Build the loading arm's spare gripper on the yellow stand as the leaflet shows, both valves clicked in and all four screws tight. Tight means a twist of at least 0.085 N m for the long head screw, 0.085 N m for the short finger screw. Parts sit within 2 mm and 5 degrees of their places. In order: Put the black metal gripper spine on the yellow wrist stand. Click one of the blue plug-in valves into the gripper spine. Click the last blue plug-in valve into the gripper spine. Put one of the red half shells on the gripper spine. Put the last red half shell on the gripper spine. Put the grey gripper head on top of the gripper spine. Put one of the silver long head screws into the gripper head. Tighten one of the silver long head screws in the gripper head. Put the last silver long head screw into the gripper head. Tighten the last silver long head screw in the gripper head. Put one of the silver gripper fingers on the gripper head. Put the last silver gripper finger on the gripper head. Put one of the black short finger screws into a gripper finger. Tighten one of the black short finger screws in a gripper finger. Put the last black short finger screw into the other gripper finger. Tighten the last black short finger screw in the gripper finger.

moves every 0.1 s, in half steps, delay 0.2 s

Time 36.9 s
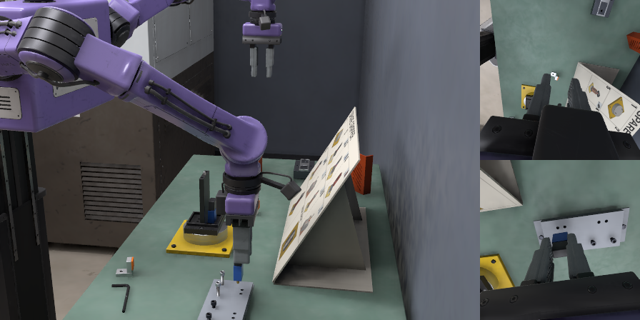C518 R501624493500600500491500400023e434528471 L514568632500600500599500484028e455513692

R433462544500420503500e465458485
R441470544500418503500e473470489
R447478541500418503500
R451480542501418501500
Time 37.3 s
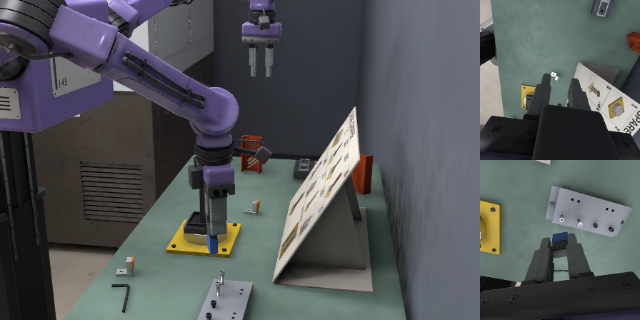C518 R489615500501600500534500406023e426517466 L514568632500600500599500484028e455513692

R455482543500418500500
R458482543500420500500
R463486544500420500500
R465486544501420501500
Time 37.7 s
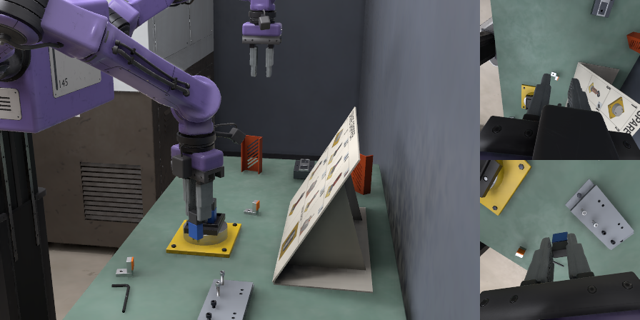C518 R481611508501600500574500433023e422513465 L514568632500600500599500484028e455513692

R468488544501418501500
R470488545501420501500
R471488547500420500500
R474490549500420500500
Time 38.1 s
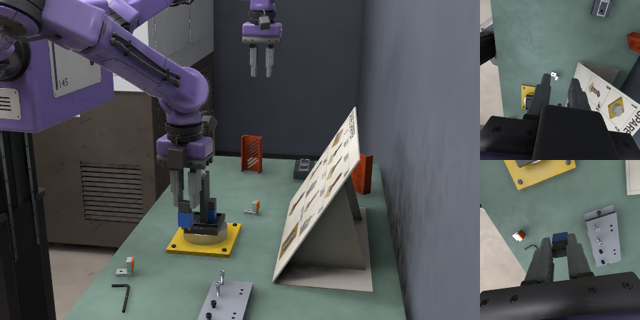C518 R475609515500600501597500476023e422511466 L514568632500600500599500484028e455513692

R474492552500418500500
R479492553501420501500
R480494555501420501500
R483494557500420500500
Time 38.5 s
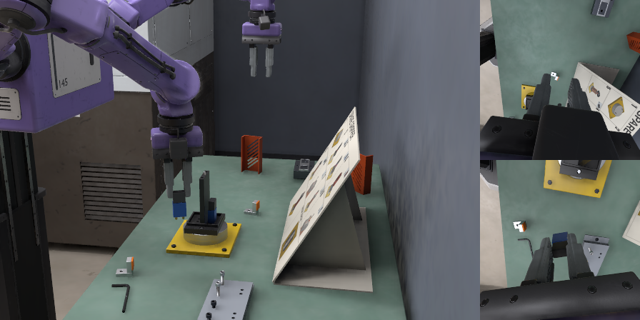C518 R470607524500600500597500525023e424508469 L514568632500600500599500484028e455513692

R485496562500418500500
R488496567500420500500
R492500571501420501500
R498504579501420501500
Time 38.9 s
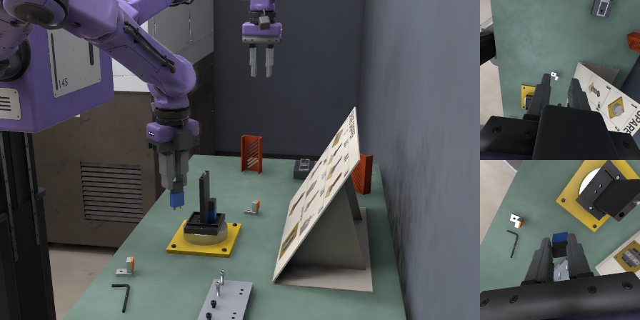C518 R467606534499600500573500568023e428507474 L514568632500600501599500484028e455513692

R510516590500422500500
R522530595500430500500
R531548576501448499500e555532574
R536562549501468499500
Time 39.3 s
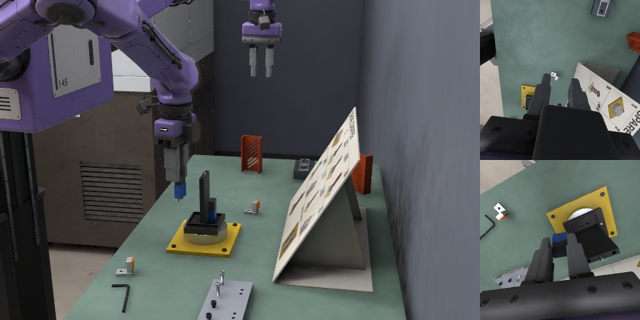C518 R468608548499600500533501594023e436508483 L514568632500600501599500484028e455513692

R534562520
R527554503
R517534496
hold
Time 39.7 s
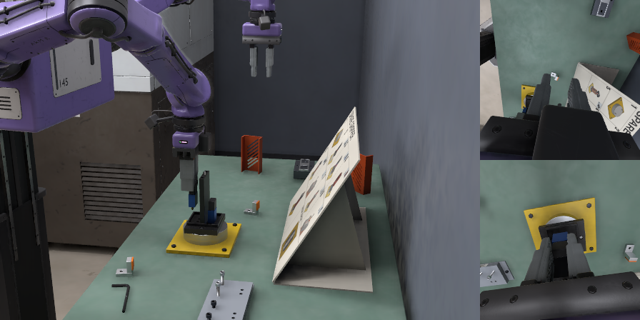C518 R473618557499600499515501599023e444514494 L514568632500600500599500484028e455513692

hold
hold
hold
R503506500
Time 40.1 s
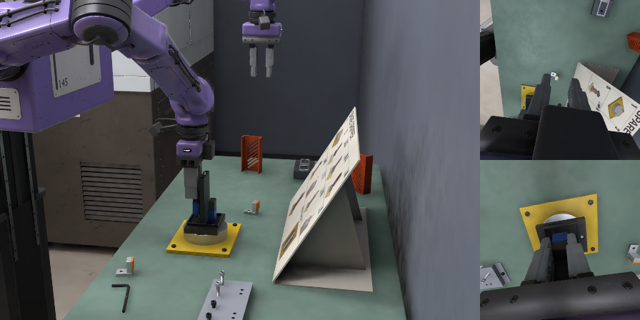C518 R475621557499600500515500599023e446517495 L514568632500600500599500484028e455513692

R504512501
R504518501
R501516501
R500514500
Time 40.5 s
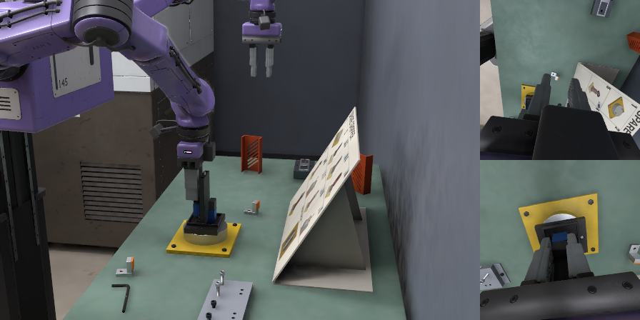C518 R475622557499600500515500599023e446518496 L514568632500600500599500484028e455513692

R500514500
R500514500
R500516500
R500520500
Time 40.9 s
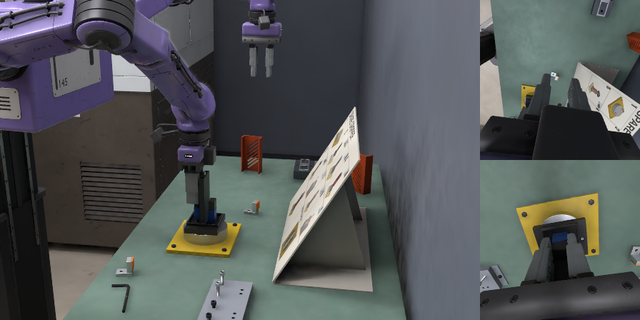C518 R475624557499600500515500599023e447519496 L514567632500600500599500484028e455513692

R500522500
hold
R501516499
R501514499501500501500
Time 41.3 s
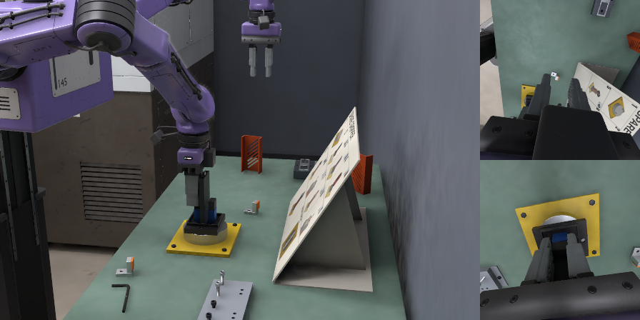C518 R475626557500600499515501599023e447520497 L514568632500600500599500484028e455513692

hold
hold
R501506499
R500500500
R500496500
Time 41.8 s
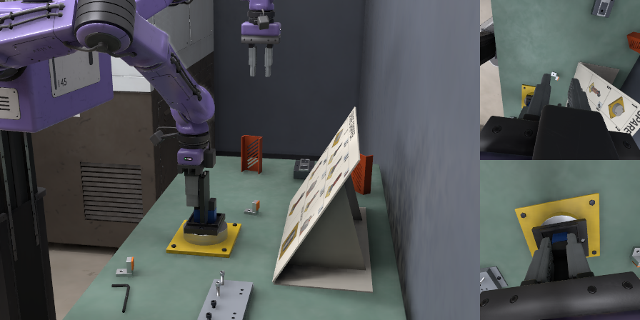C518 R475626557500600500515500599023e447521497 L514567632500600500599500484028e455513692

R500492500
hold
hold
hold
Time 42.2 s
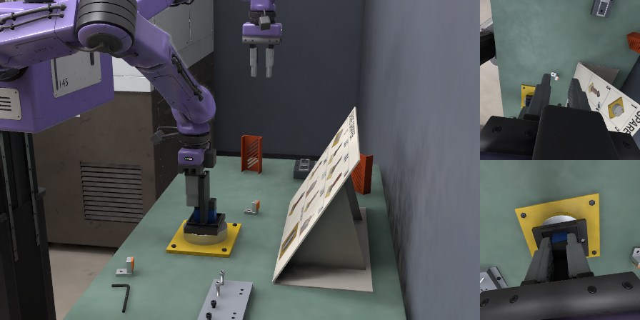C518 R476626557499600500515500599023e447520496 L514568632500600500599500484028e455513692

hold
R500500500
R500504500500500500511
hold
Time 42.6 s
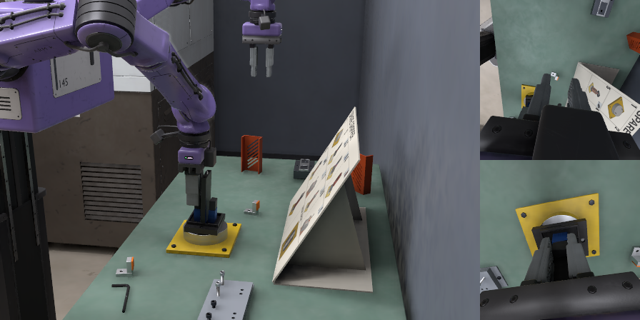C518 R476625557499600500515500599023e447520496 L514568632500600500599500484028e455513692

R499502499
hold
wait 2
R487478502 L497512521500502500540
R476452500 L494528546500502500540
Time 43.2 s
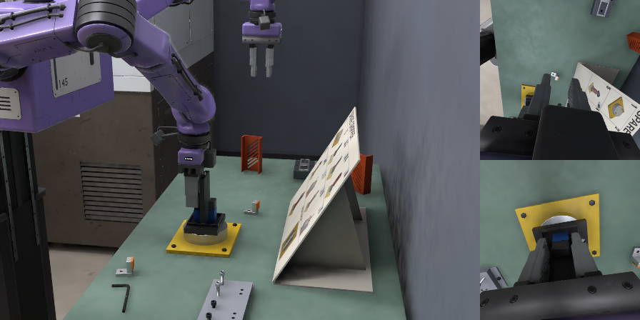C518 R475626557499600500515500599034e447520496 L514568632500600500599500484028e455513692

R465424488500504500500 L488550573500506500537
R462408468500506500500 L486564590500508500500
R466404439500512500500 L485576597500512500500
R475408418500516500500 L485582597500514500500
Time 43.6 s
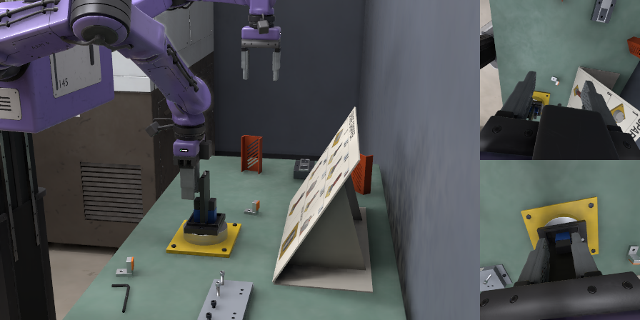C518 R472619556499600500516500599034e445516494 L514572638500600500598500483070e452517696

R485416400499522501500 L485586594500518500500
R492424393499528501500 L486590593500518500500e442612528
R496430388499532501500 L487594591503516500500
R497434387499534501500 L487598586503514500500
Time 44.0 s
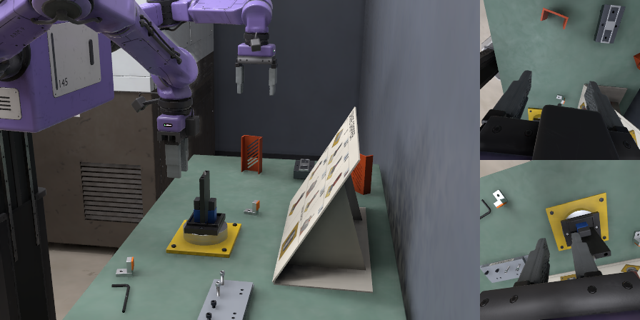C518 R468603544500600500524500597034e432505480 L511585656500600499597500475079e442534704

R497436384499536501500e405482438 L489596568503510500500
R500440381499538501500e405488447 L493590550503508500500
R501442380500538500500e410496453 L496574529
R504444379499538501500e415500460 L498558514
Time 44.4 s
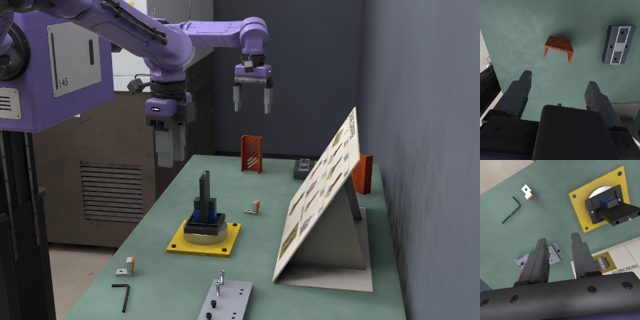C518 R467591525500600500543500590034e416501467 L509602670500600499594500466079e433549706

R504444379499536501500e422504467 L500534506500500500500
R504446379499532501500
R504446379499528501500 L500504500
R504450379499524501500
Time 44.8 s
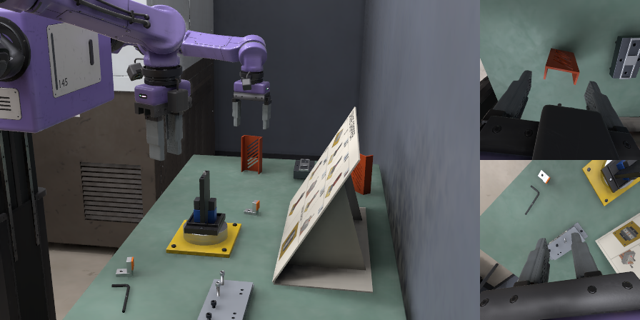C518 R467581504500600501562499578034e400501460 L508613674500600500593501464079e431552706

R503454389499518501500
R502462402499512501500
R502472421497508500500
R501480439
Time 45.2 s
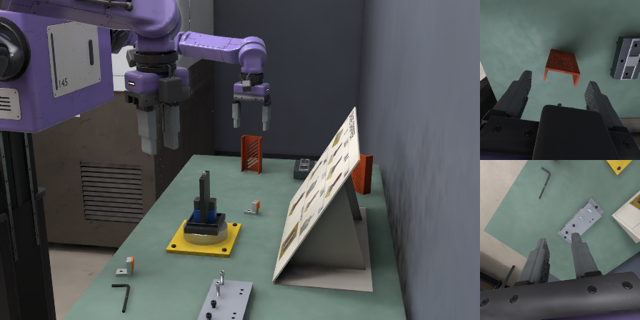C518 R468572484500600501573499568034e390503456 L508614674500600500593500464079e431552706

R501490463
hold
hold
hold
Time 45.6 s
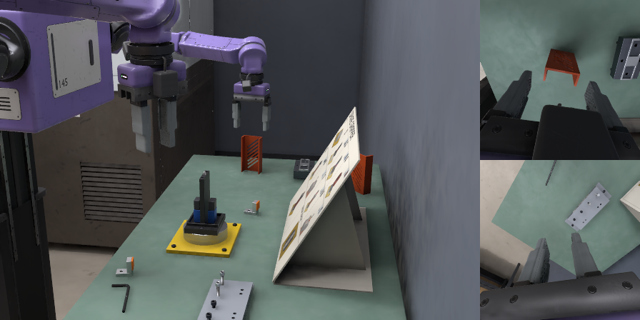C518 R468568473500600501575499566034e386504455 L508614674500600500593500464079e431552706

hold
L503514500
L506530500500502500500
L506546500
L506550503
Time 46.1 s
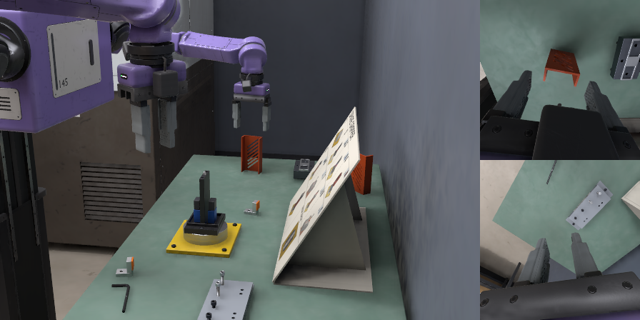C518 R468568472500600500575500566034e386504455 L509614674500600500593500464079e431552706

R500498500 L501544501
L501534501500500497500
L500520500
hold
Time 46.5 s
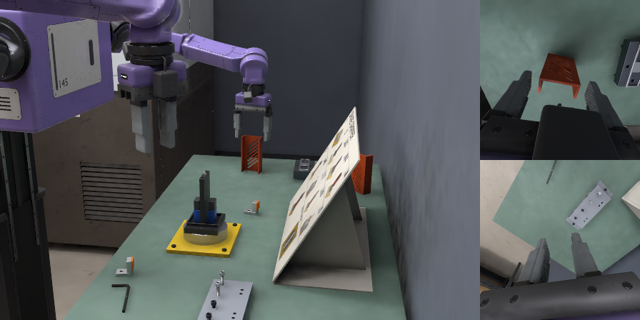C518 R468568472500600500575500566034e386504455 L509622674499600500593501463079e434551706

hold
hold
L500500500500500500460
L500500500500500500460
L500500500500500500460
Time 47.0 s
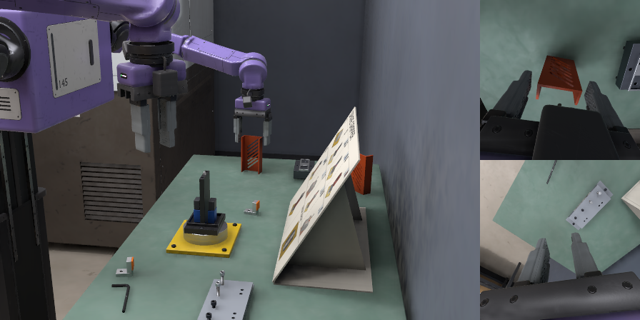C518 R468567472500600500575500566034e386504455 L509625674500600500593500463079e434551706

L500500500500500500460
L500500500500500500490
L500500500500500500490
L500498500500500500490
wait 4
